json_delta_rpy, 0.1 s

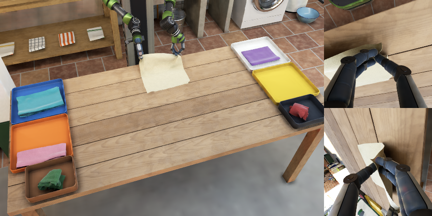R 454 -119 111, 65 0 -76, -75 17 -64, 0, tips 0 -6 146, 12 3 147, -12 6 148. L 473 138 95, 9 0 -100, 36 93 3, 0, tips 0 2 145, 12 -9 147, -12 -11 146. Base. Camera 2047 -470 1393, -64 20 -74, 30 95 0

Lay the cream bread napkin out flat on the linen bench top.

{"right": {"position": {"x": -6.1, "y": -0.3, "z": -8.5}, "rotation": {"roll": 0.1, "pitch": -0.4, "yaw": -0.2}}, "left": {"position": {"x": -6.0, "y": -0.3, "z": -7.8}, "rotation": {"roll": -0.1, "pitch": 0.6, "yaw": 1.3}}}
